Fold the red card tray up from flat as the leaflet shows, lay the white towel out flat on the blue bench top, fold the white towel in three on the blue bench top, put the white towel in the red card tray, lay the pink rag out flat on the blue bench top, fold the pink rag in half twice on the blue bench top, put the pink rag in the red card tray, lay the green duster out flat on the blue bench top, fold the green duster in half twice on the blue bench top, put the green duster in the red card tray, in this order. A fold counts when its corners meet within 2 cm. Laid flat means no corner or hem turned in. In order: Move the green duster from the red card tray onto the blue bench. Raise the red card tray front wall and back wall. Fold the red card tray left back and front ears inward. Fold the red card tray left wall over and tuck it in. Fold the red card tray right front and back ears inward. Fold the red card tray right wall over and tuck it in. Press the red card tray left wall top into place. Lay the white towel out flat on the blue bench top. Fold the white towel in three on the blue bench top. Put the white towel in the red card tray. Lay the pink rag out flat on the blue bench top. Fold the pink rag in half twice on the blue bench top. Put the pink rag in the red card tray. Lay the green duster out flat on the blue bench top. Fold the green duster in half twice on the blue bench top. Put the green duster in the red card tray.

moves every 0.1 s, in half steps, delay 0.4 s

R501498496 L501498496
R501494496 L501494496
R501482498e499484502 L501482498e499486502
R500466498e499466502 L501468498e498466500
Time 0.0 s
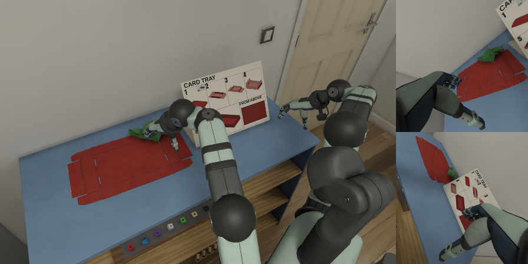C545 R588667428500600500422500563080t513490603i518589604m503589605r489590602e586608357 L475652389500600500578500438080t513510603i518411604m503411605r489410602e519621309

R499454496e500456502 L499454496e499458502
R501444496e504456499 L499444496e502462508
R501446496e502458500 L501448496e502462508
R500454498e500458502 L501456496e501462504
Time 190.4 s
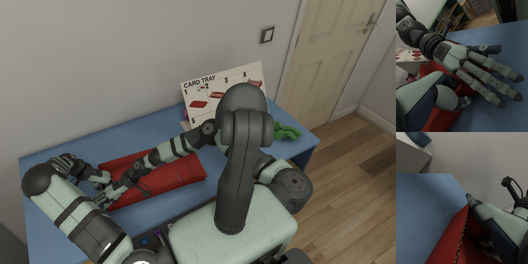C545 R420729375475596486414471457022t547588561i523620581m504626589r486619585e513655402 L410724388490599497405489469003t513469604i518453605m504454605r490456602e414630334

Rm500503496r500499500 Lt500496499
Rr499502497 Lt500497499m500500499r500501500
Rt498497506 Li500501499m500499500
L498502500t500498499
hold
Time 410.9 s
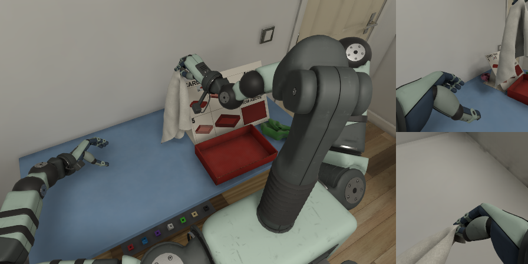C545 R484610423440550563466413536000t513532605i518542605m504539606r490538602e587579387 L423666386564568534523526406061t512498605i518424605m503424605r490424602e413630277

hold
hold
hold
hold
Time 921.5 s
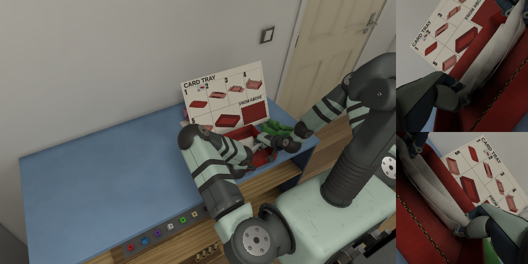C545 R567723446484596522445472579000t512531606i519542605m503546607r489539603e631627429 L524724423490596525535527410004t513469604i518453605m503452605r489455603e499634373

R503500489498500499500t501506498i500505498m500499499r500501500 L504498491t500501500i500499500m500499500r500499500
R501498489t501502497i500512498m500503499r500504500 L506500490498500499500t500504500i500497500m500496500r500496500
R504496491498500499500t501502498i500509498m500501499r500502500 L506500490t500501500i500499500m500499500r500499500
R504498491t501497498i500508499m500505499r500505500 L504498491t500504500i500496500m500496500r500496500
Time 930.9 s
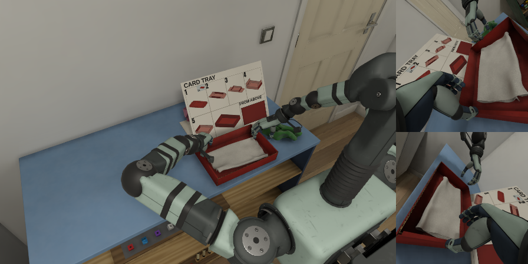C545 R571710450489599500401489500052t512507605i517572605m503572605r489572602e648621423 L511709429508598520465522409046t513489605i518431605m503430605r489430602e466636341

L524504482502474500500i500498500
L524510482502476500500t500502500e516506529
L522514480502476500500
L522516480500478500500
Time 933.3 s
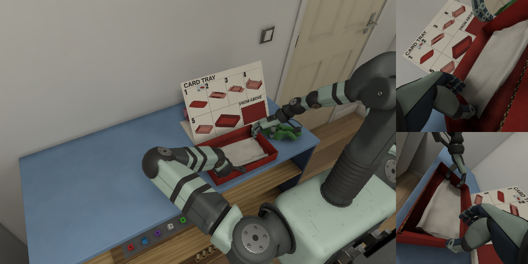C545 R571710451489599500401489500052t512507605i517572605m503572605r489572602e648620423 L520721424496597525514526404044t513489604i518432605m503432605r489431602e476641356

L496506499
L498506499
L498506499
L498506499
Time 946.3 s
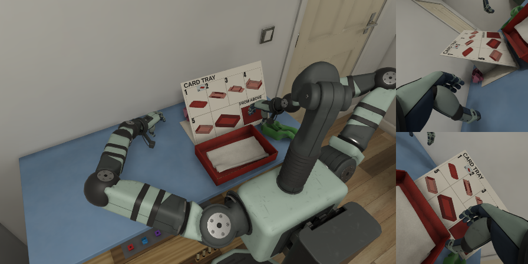C545 R562690456489598514440483578052t513507604i517572605m503572605r489572602e644619418 L459696447512590541454542422063t512499605i518423606m503423605r489423602e442647340

hold
hold
hold
L503506522
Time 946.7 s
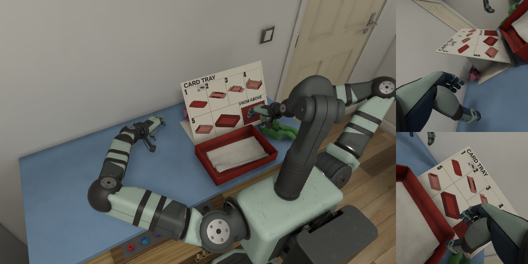C545 R562693456489598514440482578052t513507604i517572605m503572605r489572602e644624417 L459699447512590542454542422063t512499605i518423606m503423605r489423602e442651339

L508510548502502501500
L513514559504502501500
L517516560504500501500
L518514557504500501500
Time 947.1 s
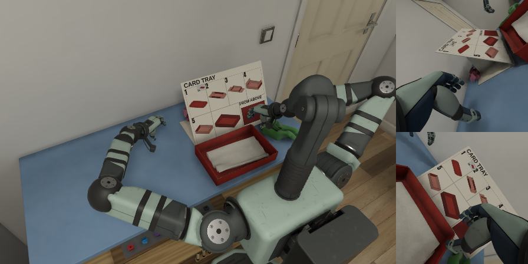C545 R562694456489598514440483578052t513507604i517572605m503572605r489572602e644623417 L459700449512590541454542422063t512499605i518423606m503423605r489423602e443651342

L518514555504502501500
L516514554504502501500
L516514554504500501500
L514516554504500501500
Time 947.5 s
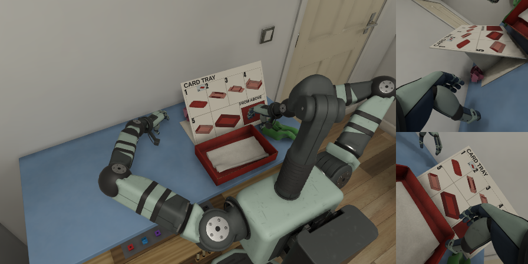C545 R562694456489598514440483578052t513507604i517572605m503572605r489572602e644623417 L462704463512589544453544423063t512499605i518423606m503423605r489423602e446654355

L512518555505500503500
L514518556
L514516554504502501500
L510510532
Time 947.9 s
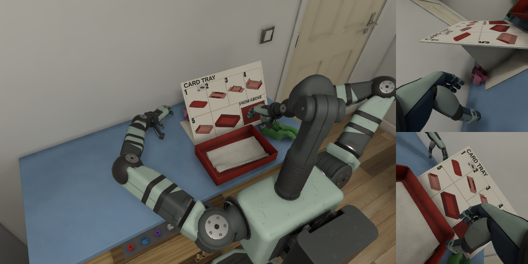C545 R562694456489598514440483578052t513507604i517572605m503572605r489572602e644623417 L465707475512588546452545425063t512499605i518423606m503423605r489423602e452659367

hold
L499498496
hold
L502500500
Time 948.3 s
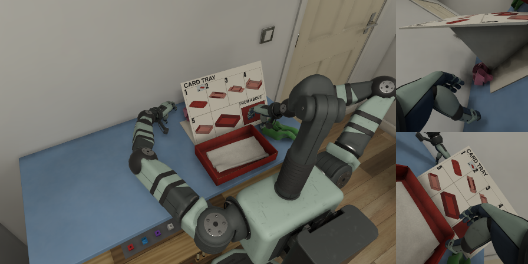C545 R562694457489598514440483578052t513507604i517572605m503572605r489572602e644623417 L468711486512587547450547427063t512499605i518423606m503423605r489423602e460665377

L513504509500498500500
L527508518
L531508523500498500500
L531508525500498500500
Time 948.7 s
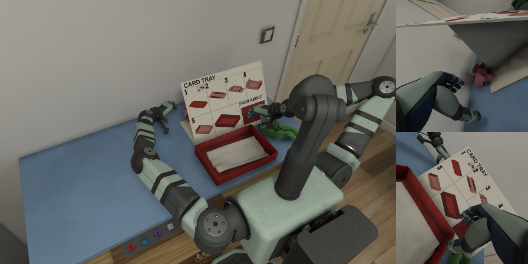C545 R562694456489598514440483578052t513507604i517572605m503572605r489572602e644623417 L467711486511587548451547427063t512499605i518423606m503423605r489423602e460665378

L531508525500496500500
L531508525
L532508527
L529510526502498501500
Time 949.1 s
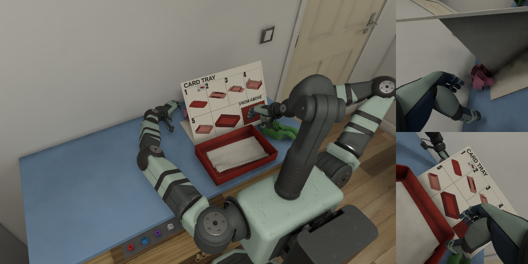C545 R562694456489598514440483578052t513507604i517572605m503572605r489572602e644623417 L473713492511587548452547426063t512499605i518423606m503423605r489423602e465668383

L525512518
L517512510500498500500
L514514507
L515512509
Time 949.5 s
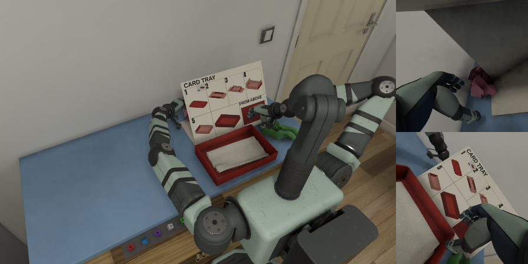C545 R562694456489598514440483578052t513507604i517572605m503572605r489572602e644623417 L480716498510587548453547425063t512499605i518423606m503423605r489423602e473672388

L515512509
L514512507
L510514500
L507516494
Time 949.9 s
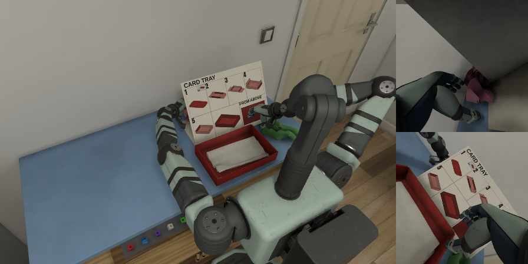C545 R562694456489598514440483578052t513507604i517572605m503572605r489572602e644623417 L484719502510587548454547425063t512499605i518423606m503423605r489423602e480676392

hold
L502504491
L500504494e509508502
Lt502501500
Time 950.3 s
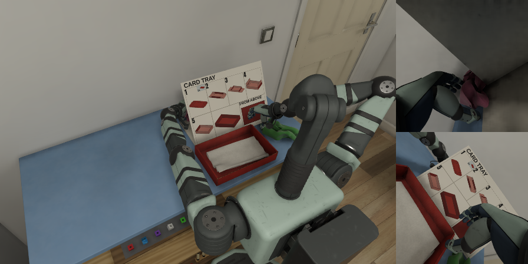C545 R562694456489598514440483578052t513507604i517572605m503572605r489572602e644623417 L486722503509587548454547425063t512499605i518423606m503423605r489423602e488682394

hold
Lt501500500m500502500r501502500
L500504494t501496500i500504500m500505500r501504500
L498506492i500505500r500505500
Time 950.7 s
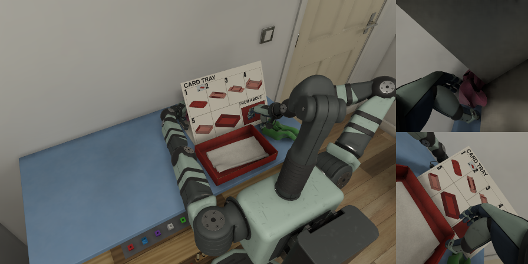C545 R562694456489598514440483578052t513507604i517572605m503572605r489572602e644624417 L486722503509587548453546425062t512498605i518423606m503423605r489423602e489683395

Lt501496500i500508500m500505500r500505500
L502506493t501495500i500504500m500506500r500506500e489498497
L502506493t501493500i500506500r500505500
L500506492i500505500m500506500r500506500
Lt501493500i500508500m500505500r500505500
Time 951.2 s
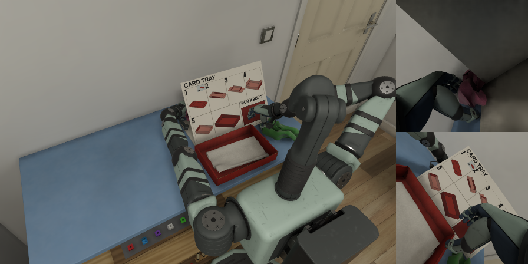C545 R562694456489598514440483578052t513507604i517572605m503572605r489572602e644624417 L485722503509587548453546425055t512495605i518427606m503427605r490427602e489683395

L500504494m500506500r500506500
Lt500493500i500506500m500505500r500505500
L502502493t500492500i500506500m500506500r500506500
L502502493t500490500i500506500m500505500r500505500
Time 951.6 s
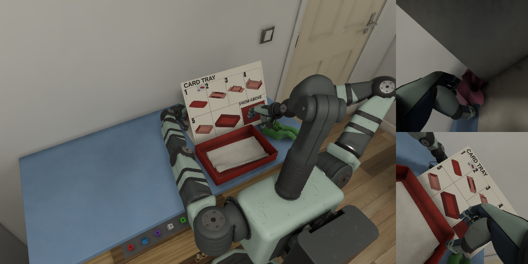C545 R562694456489598514440483578052t513507604i517572605m503572605r489572602e644623417 L485723503509587548454546425042t512488604i518433606m503433605r490433602e487682394

Lt501491500i500507500m500506500r500506500
L498498492t500496500i500507500m500505500r500505500
L498498492t500497500i500507500m500505500r500505500
L498498492t500497500i500507499m500505500r500505500
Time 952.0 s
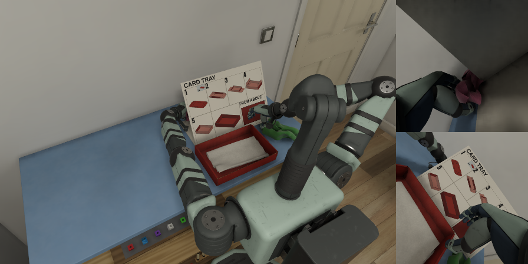C545 R562694456489598514440483578052t513507604i517572605m503572605r489572602e644623417 L485724503509587548453546425026t512480604i518441606m503440605r490440602e487683394

Lt500496500i500507499m500505500r500505500
Lt500496500i500507500m500505500r500505500
Lt500496500i500505500m500505500r500505500
Lt500495500i500506499m500505500r500505500
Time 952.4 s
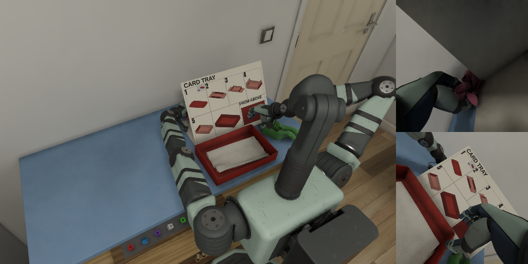C545 R562694456489598514440483578052t513507604i517572605m503572605r489572602e644623417 L485724503509587548454547425013t512474604i518448606m503446605r490446602e487683394

Lt500495500i500508498m500505500r500506500
Lt500494500m500506500r500506500
Lt500492499m500506499r500506500
Lt500494499i499502499m500506499r500505499
